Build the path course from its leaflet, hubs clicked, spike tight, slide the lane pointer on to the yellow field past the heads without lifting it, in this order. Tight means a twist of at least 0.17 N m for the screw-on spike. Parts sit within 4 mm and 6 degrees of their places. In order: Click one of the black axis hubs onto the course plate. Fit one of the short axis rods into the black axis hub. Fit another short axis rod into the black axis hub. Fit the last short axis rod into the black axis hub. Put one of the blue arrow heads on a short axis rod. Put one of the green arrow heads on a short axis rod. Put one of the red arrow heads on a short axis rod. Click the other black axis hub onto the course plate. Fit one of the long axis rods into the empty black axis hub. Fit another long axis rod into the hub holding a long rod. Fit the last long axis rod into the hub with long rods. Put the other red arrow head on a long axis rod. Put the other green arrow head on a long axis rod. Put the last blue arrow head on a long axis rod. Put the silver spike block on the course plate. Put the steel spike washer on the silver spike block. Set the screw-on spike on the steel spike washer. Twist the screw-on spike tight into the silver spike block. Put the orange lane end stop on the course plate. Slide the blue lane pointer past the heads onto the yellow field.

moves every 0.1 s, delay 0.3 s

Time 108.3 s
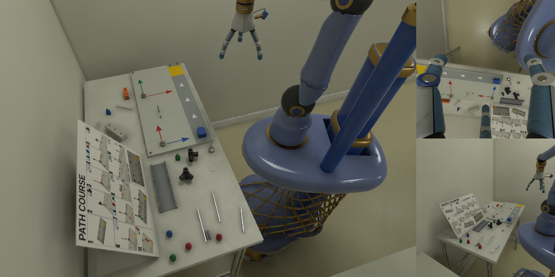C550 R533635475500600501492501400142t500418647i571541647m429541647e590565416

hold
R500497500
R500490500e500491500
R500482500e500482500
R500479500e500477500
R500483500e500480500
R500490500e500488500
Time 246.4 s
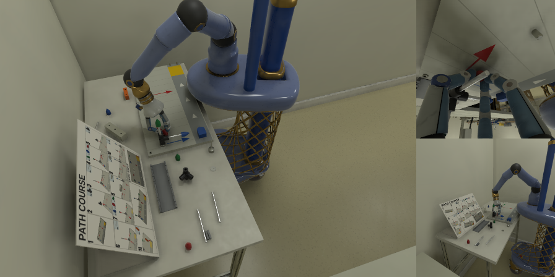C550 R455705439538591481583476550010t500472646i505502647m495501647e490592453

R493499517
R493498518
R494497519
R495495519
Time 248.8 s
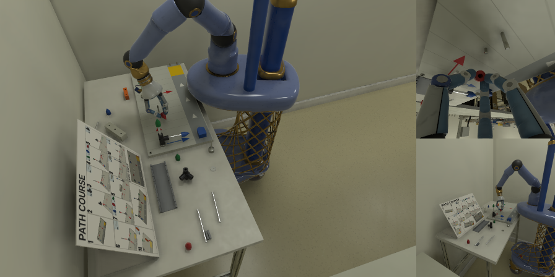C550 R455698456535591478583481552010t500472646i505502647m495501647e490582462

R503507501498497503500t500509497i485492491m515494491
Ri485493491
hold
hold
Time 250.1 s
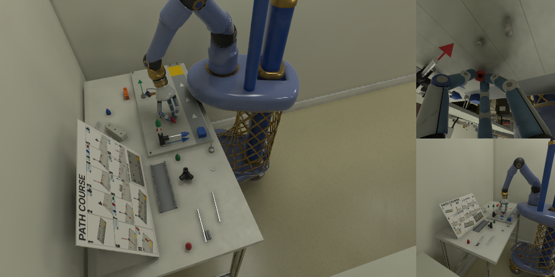C550 R463705457526592470577499563010t500472646i505502648m495501647e490580463

R500503500
R500499500t500511497i485491490m516492490
hold
Ri484491489
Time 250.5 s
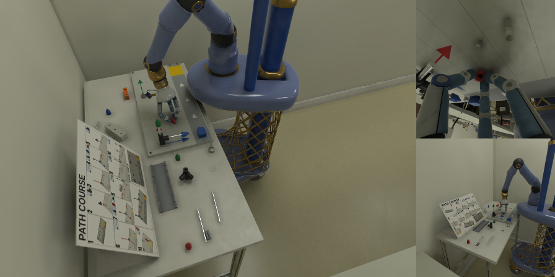C550 R463707457526592469577500563009t500472646i504502647m495501647e489581463

hold
hold
hold
Rt500508497i486493491m515494491
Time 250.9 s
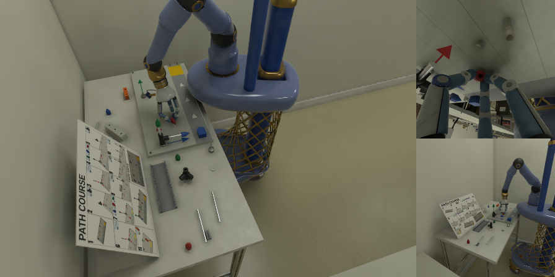C550 R463706457525592470577500563010t500472646i505502648m495501647e489581463

hold
hold
Rt500492500i503503500m498504500
hold
Rt500491500i503503500m497504500
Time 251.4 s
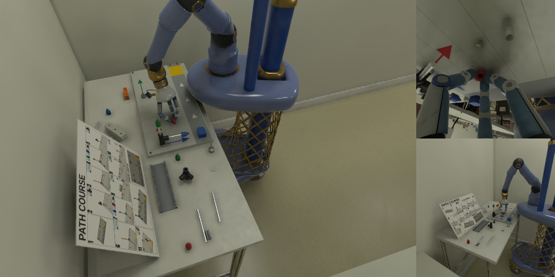C550 R463706457525592470577499563010t500472646i505502648m494501647e489581463

Rt500490500
Rt500490500i501500499m499501499
Ri500500499
Rt500497500
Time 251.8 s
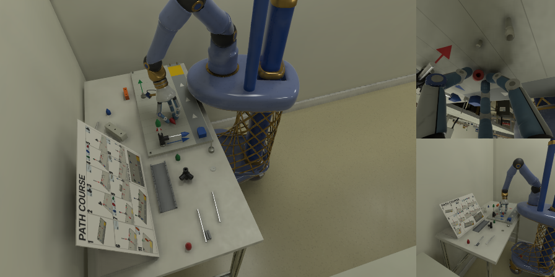C550 R463707457526592470577499563023t500461646i508505648m492504647e489581463

hold
hold
hold
R501499502
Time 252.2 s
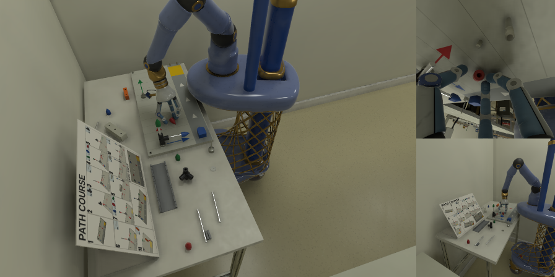C550 R463707457526592470577499563027t500455646i508505647m492505646e489581463

R502497502
R500493503
R498489503
R497485504
R496481505
R496477506
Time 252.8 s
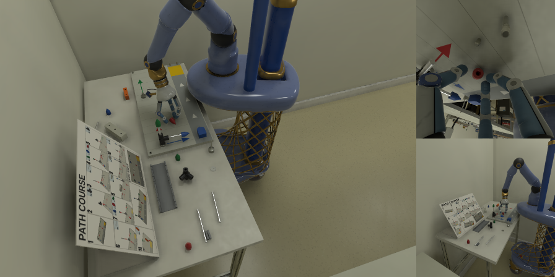C550 R463705458525592470577500563027t500455646i508505647m492505646e490579465

R496476506500500499500
R497484504
R498494501
R500499499500500500500
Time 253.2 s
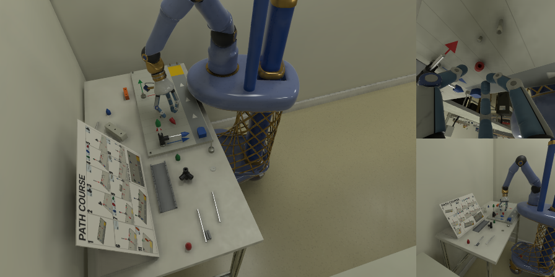C550 R461696460525592469578500563027t500455646i508505647m492505646e494573471

hold
R500499500t500515500i513507500m487508501
R499496500t500512500i520511500m480512500
R500490500500499500500t500509500
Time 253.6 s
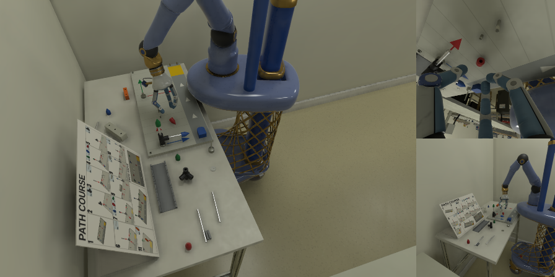C550 R461693461526592469578499563027t500455646i508505647m492505646e495572472

R504481499501490500500
R509476497503479500500
R513479495504469500500e517495500
R516485493505461499500i501501500
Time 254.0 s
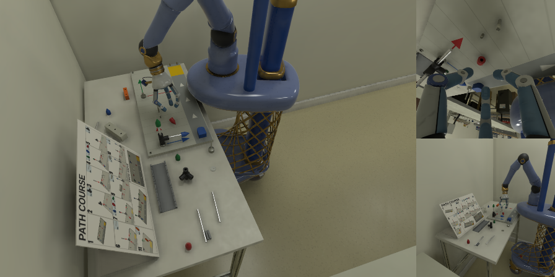C550 R461690461526592470576499564046t500467646i526515647m474515646e497570474

R517489491504457499500
R516491490503456499500
R512493488502456499500
R508495485502456498500
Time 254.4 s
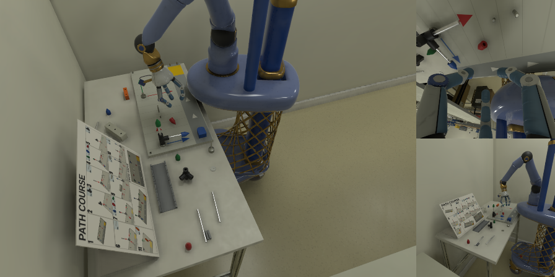C550 R467682459536593490538495592050t500467647i528516647m472517646e504568473

R502498483501456498500e507510483
R498502483500455498500
R495507487500455498500
R492511492500455497500
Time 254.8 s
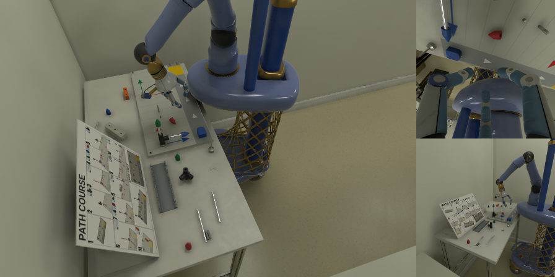C550 R471680454535592517475492596050t500467647i529517647m472517646e507571468

R491513495500455497500
R492514497499454497500
R493514499499454497500
R492515500499455498500
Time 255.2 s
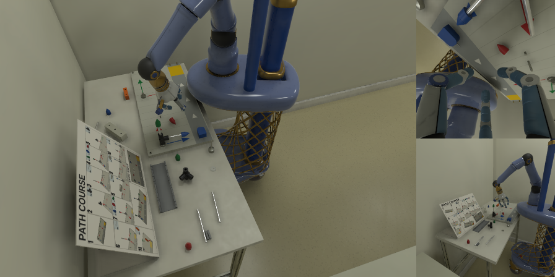C550 R468683450520591536421494561050t500467647i529517647m472517646e507575462

R491516501499455498500e509499500
R491517502499455498500
R490518503499456499500
R490518503499460499500
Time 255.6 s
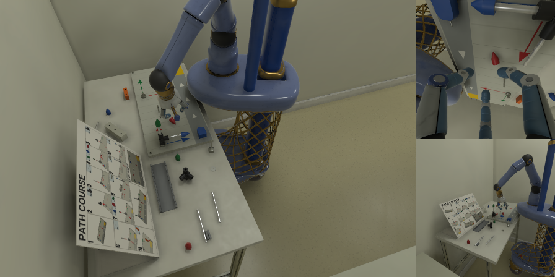C550 R464689449498591541400498499050t500467647i529517647m472517646e510575462

R492515503500469500500
R494511502500480500500
R497506501500490500500
hold
